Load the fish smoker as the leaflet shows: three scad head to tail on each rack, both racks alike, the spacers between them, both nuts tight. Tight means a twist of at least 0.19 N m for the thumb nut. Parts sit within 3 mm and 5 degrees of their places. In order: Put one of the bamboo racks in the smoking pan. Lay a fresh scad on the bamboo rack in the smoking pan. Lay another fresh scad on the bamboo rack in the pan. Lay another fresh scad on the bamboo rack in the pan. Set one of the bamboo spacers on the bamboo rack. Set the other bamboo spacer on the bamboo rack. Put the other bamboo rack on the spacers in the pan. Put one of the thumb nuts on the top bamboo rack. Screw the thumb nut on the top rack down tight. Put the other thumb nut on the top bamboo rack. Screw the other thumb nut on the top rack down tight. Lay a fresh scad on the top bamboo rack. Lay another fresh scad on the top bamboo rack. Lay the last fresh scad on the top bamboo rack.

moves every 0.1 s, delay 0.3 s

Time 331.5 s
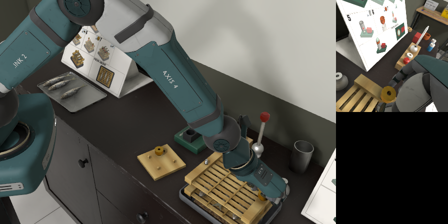C537 R558658382506595532583513446022t515521624i515573625m506544574e468542385

R501499503487475504500
R501499503486474503500
R501500503486474502500
R500500504487475501500
R500500504487475499500
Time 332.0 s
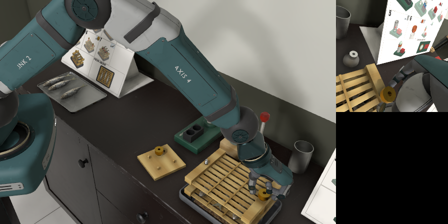C537 R558657382488599503598513487022t515521624i515573625m506544574e470544386

R499500503486476498500
R498500503486476497500
R497500503486477495500
R497500503486478494500
R497501502486480493500
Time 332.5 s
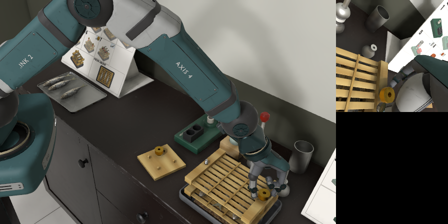C537 R558658382495596473594513530022t515521624i515573625m506544574e469543388

R498502502486481492500
R497502502486483491500
R496502502487485490500
R497501502488487489500
R498502501488488489500
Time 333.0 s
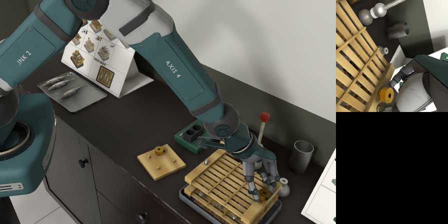C537 R558658383524584451578513561022t515521624i515573625m506544574e467541390

R498502500491492492500
R499501500496496496500
hold
R500500499500500500500
hold
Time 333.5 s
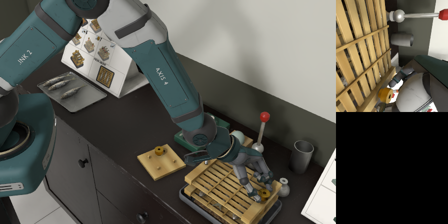C537 R558658383546569444569513572022t515521624i515573625m506544574e468541391

hold
Rt500504500i500496500
hold
Ri500495500
Rt500503500i500495500
Ri500495500
Rt500503501
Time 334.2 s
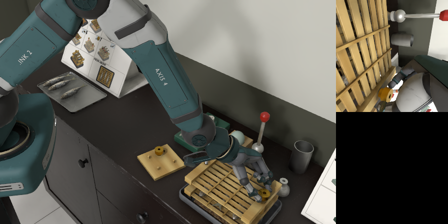C537 R558658383546569444569513572017t516525624i515569625m506544574e468541391

Rt500501500
Rt500507499i501492498m500500498
Rt501513496i502487496m500500497
Rt501514496i502486495m500500497
R500500500501501501500t501515496i502485496m500500497
R501499500505504504500i502485496m500500497
R501498500508508508500m500500497
R502498499511510510500t501515496m500500497
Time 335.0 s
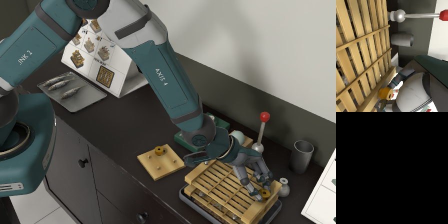C537 R558658383545569444569513571012t516527624i515564625m507544571e468541391

R503499499512513510500
R503499499513514510500m500500497
R502499498513516509500
R502499498513517508500i502487496m500500497
R502499498513518508500
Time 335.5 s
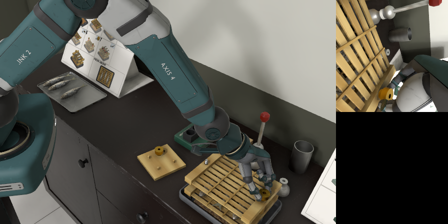C537 R558658383524584452579512560012t515527624i515564625m507544567e468541390

R502499497513520506500t502514497m500501498
R502499497513521505500i502487496
R501499497513522504500
R501499497513523503500t502513497i502488497
R501500497513523501500t503511497i502489497
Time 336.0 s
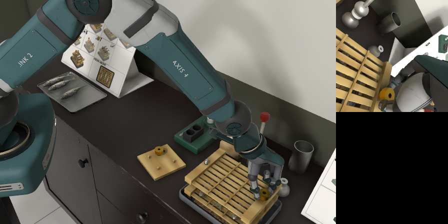C537 R558658382497596471594513533012t515527624i515564625m507545563e469543388

R500500497513523500500t503510497i502490497
R499500497513524499500t503509498i501491498
R499500497513524499500t503508498
R498500497512523498500t503511497i502488496
R498501497512523496500t503512497i502487496
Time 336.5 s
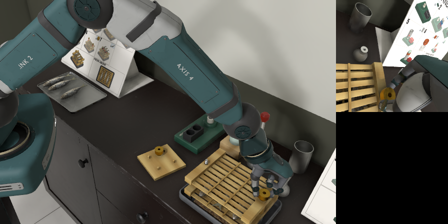C537 R559658382487599500599513492013t514527624i515565625m507545563e470544386

R498500497513523494500t503511497i502488496
R497500498513523493500t503513497i502486496
R497501498513522492500t503514496i502485495
R496501498512520491500i502484495
R496501498512519490500
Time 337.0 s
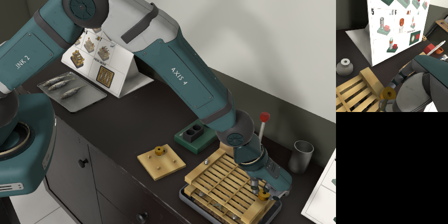C537 R559658382501596528587513453012t515528624i515565625m507545563e468542385

R495501499512518489500
R495501500512516488500
R496502500511514487500
R496502500511512486500
R496502500510511486500
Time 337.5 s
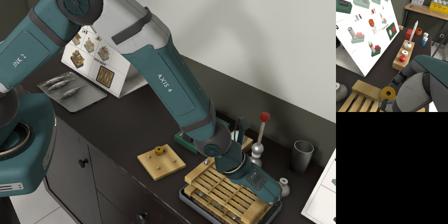C537 R558658381531584544567513427012t516528624i515565625m507545563e467541384

R496503501510509486500
R496502501509508487500
R497501501505504492500
hold
R499500501500500499500
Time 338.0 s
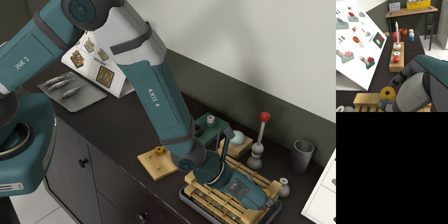C537 R558658381560563549554514417012t515528624i515565625m507545563e470545384

hold
hold
Rt502511497i502488497
Rt501504499i501496499
Rt500499500i500501500
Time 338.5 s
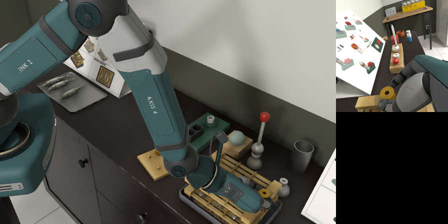C537 R558658381564558549552513416013t516528624i515566625m507545563e471546383

Rt500497500i500503500
Rt500495500i500504500
Rt500493500i500506500m500499505
Rt500495500i500506500m500499506
Ri500503500m500500506
R500500500499500501500m499500506
R501499500496497506500m499500505
R502497500492493512500m500499504
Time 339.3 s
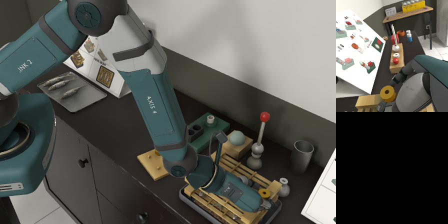C537 R557658381564558550553513416023t515521624i515574625m507544568e471546384

R503496500490490515500m500500502
R503497500489489515500
R503498501488487515500m500500501
R503498501488485514500
R504497501487483513500
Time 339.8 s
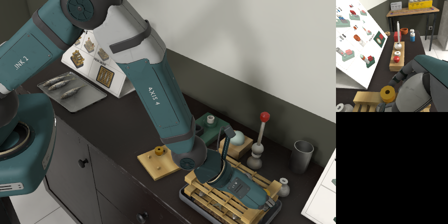C537 R558658381547574547560513421023t515520624i515574625m506544573e468542384

R504497502487481512500
R504498502487479511500
R503499502487478510500
R502500502486477508500
R502500503486476506500
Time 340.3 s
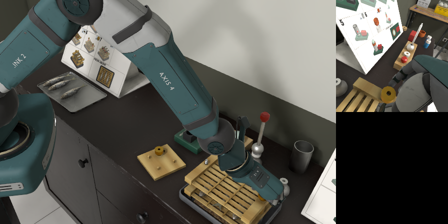C537 R558657382512592536579513440023t515520624i515574625m506543574e468542385

R502499503486475505500
R502499503486475504500
R501500504487475502500
R500500504487475501500
R500500504486474500500
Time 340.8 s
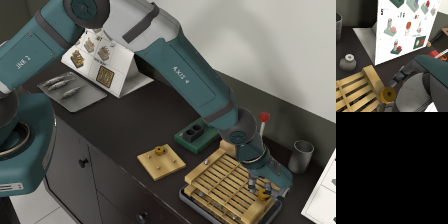C537 R558657382489599510597513478023t515520624i515574625m506543574e470544386

R499500503486475499500
R498500503486476497500
R498500504486476496500
R498501503486478495500
R497502502486479494500
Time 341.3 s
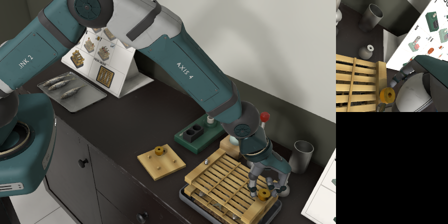C537 R558658382492597478597513522023t515520624i515574625m506543574e469543388

R497501502486481492500
R497501502486482491500
R497501502487484490500
R497502502487485490500
R497502501487487489500
